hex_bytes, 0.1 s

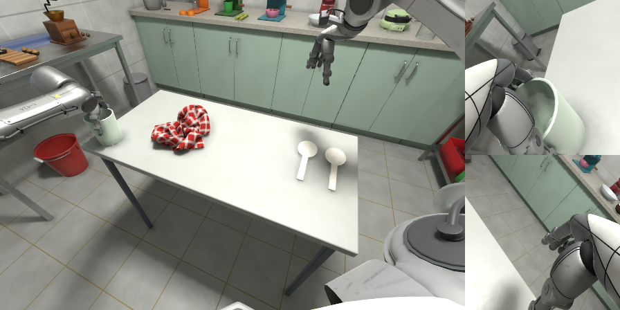R 263 258 615, 0 100 0, -2 0 100, 104, tips 9 -10 133, 25 112 135, 7 113 135, -11 113 131. L -483 452 617, -1 100 0, 23 1 -97, 97, tips 10 4 133, 26 -115 134, 8 -102 136, -10 -101 132. Head -21 45. Camera 529, 0 71 70, 100 0 0

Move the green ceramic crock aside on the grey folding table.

7FF80080080080080000080080080080080080080080080080080080080180080080080080014A80D8288008017E17E57FF7D88007FE7DF7FD800800
